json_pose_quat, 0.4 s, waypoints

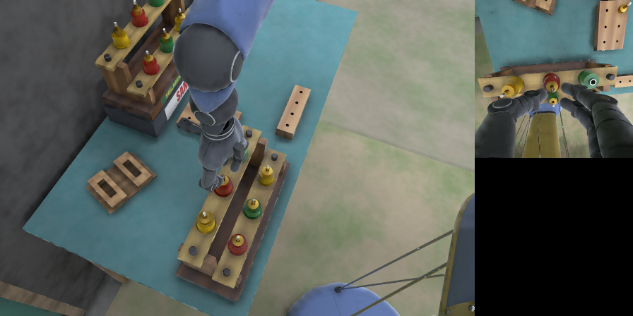R 600 -89 258, -1 -7 -100, -8 -99 7, 23, tips 0 -24 177, 15 22 178, -15 22 178. Base. Camera 425 231 944, 20 -46 -86, -90 -43 2
{"arm": {"position": [0.600, -0.089, 0.258], "rotation": [0.035, 0.999, -0.040, -0.004], "gripper": 0.023, "thumb": [0.000, -0.024, 0.177], "index": [0.015, 0.022, 0.178], "middle": [-0.015, 0.022, 0.178]}, "base": [0.000, 0.000, 0.000]}

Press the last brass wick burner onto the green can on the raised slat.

{"arm": {"position": [0.653, -0.151, 0.260], "rotation": [0.037, 0.992, -0.116, -0.009], "gripper": 0.024, "thumb": [0.000, -0.023, 0.177], "middle": [-0.015, 0.023, 0.178]}}
